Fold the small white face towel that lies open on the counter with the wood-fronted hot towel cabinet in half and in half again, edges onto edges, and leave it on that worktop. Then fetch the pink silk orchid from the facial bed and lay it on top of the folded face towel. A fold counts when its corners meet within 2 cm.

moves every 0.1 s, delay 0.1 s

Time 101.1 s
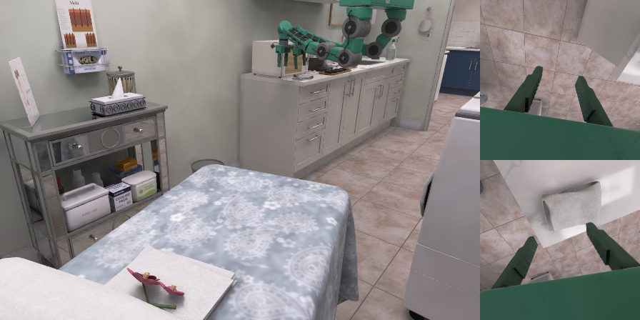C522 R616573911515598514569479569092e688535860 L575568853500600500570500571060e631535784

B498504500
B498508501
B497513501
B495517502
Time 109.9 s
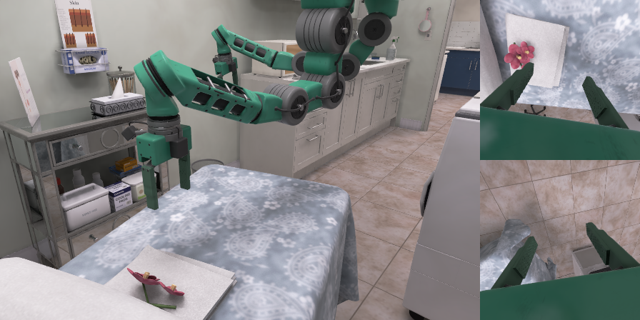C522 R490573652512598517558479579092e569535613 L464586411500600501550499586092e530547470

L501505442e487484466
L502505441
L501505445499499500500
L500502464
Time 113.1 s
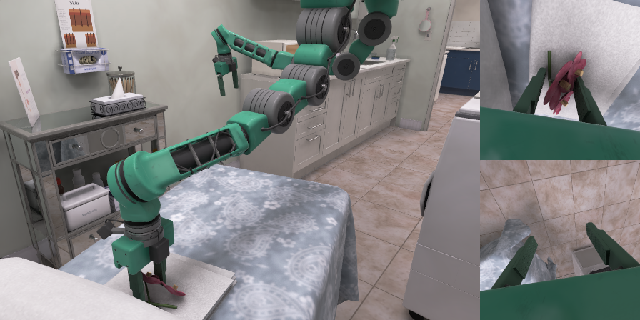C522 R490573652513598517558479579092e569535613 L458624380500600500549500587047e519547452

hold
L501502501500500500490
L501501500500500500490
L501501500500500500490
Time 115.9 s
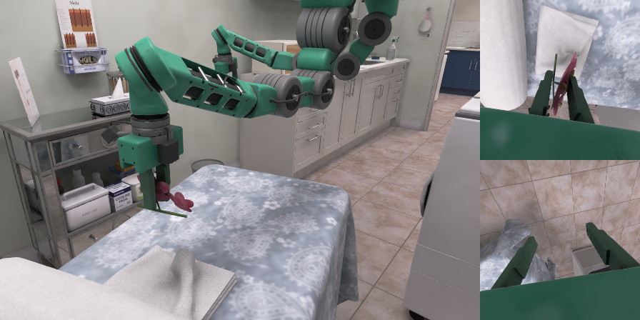C522 R490573652513598517558479579092e569535613 L464577387499600499549501587026e523539457

L501495502
hold
hold
hold
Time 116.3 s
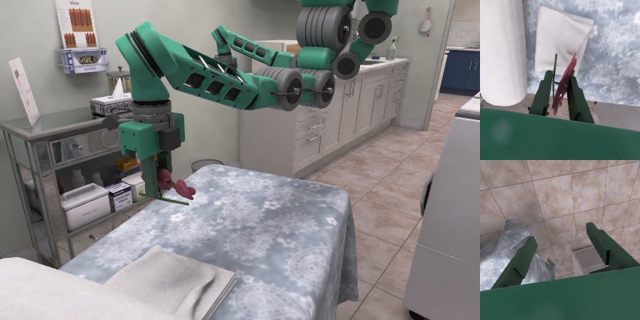C522 R490573652513598517558479579092e569535613 L464574388500600500549500587026e524535458

hold
L500499500
L501499500
hold
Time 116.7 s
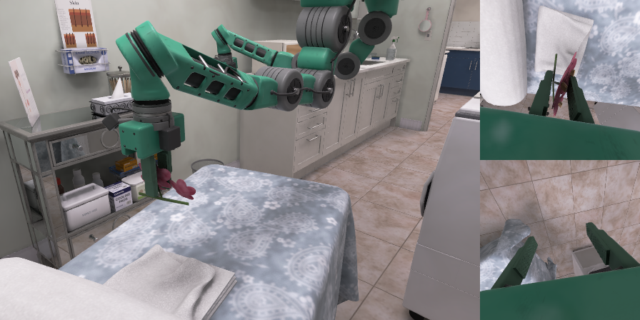C522 R490573652513598517558479579092e569535613 L464574388500600500549500587026e524535458

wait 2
B501498498
B503493492
B507486484
B511478476
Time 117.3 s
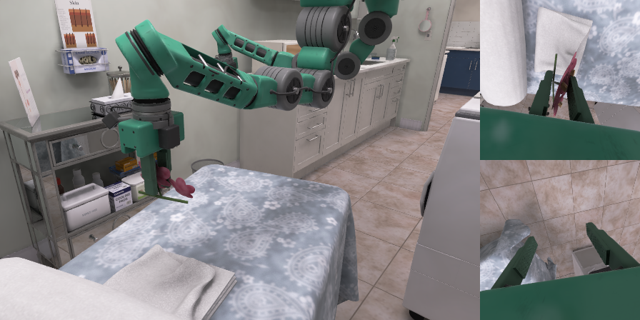C522 R491573654513598516558479578092e569535614 L463573390500600500550500587026e523535460

B514470468
B517463460
B519457453
B521452447
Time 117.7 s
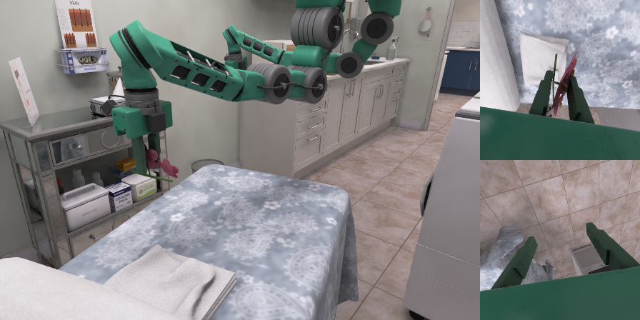C522 R502573672514598515564479574092e579535629 L454573412500600500556500583026e518535480

B523447441
B525443436
B526440434
B527437431
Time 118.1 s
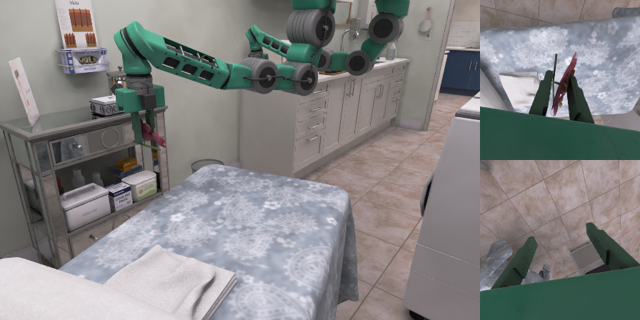C522 R534573714516598513577479560092e600535654 L438574467500600500571500570026e514535518

B527436430
B527435428
B527435429
B527436430
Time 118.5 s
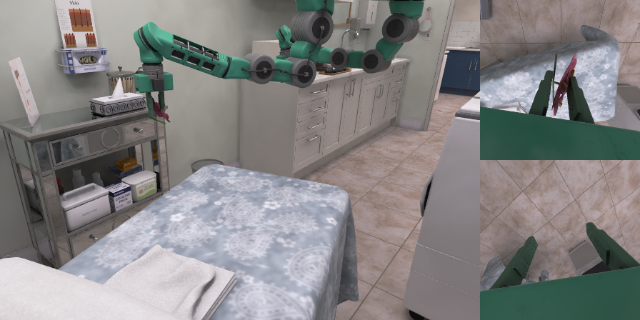C522 R580573752519598509588479542092e631535680 L433573531500600500584500554026e518535564

B526439433
L500500499 B524443437
B523447441
B521453447
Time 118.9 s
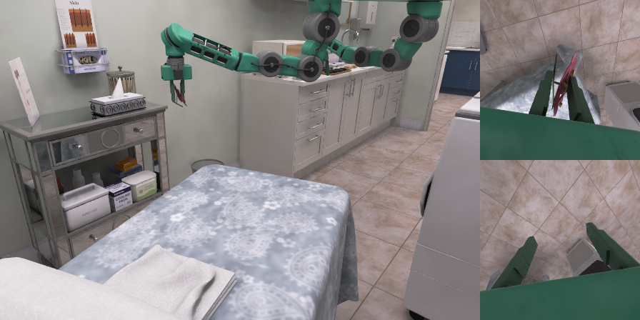C522 R630573778520598505595479523092e665535697 L441574592500600500593500535026e531535607

B519458453
B516464460
B514471467
B511478475
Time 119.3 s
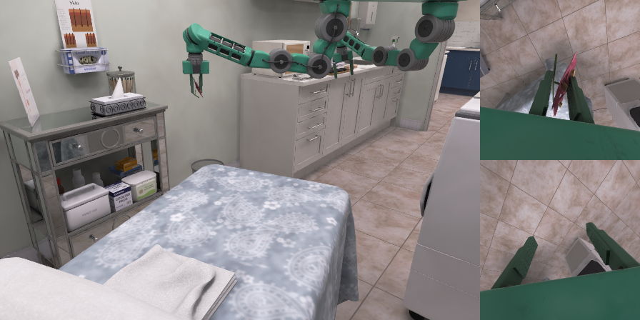C522 R668573791521598502597479509092e691535705 L455574634500600500598500522026e546535635

B507485484
B503493493
B503498496
B509499491
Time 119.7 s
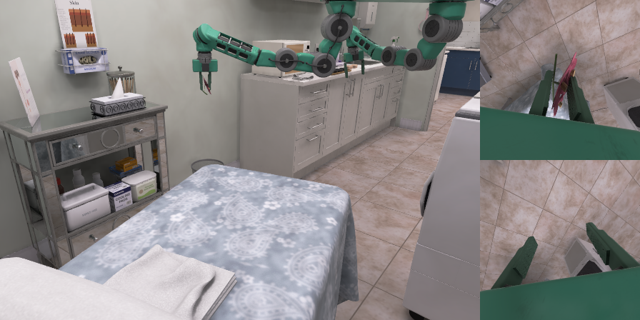C522 R683573794521598501598479504092e701535707 L461574649500600500599500516026e552535645

B517497482
B526494472
B533491465
B540489457
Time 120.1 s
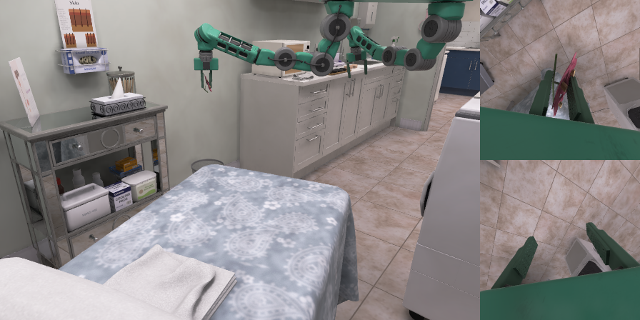C522 R691573799521598500598479499092e705535712 L462573665500600500599500511026e553535657

B546488450
B552487444
B557485439
B561483435
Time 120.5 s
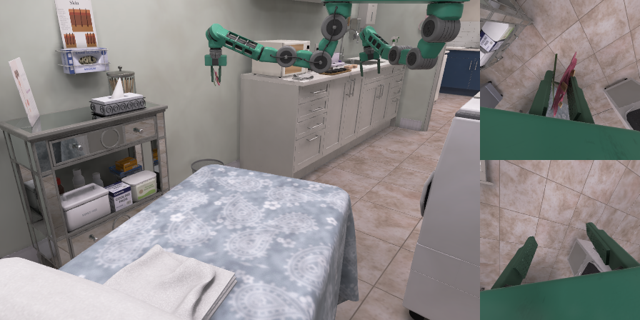C522 R718573813520598497597479485092e719535725 L472573714500600500600500497026e561535693

B563482432
B565482429
B567481426
B568481426
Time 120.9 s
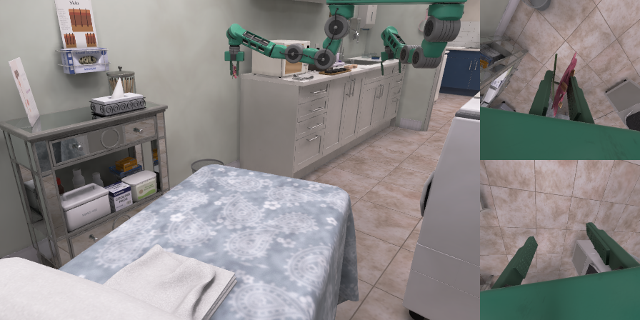C522 R753573825519598493592479468092e742535739 L493574771500600500598500479026e581535741

B568481427
B566482429
B563482431
B560483434
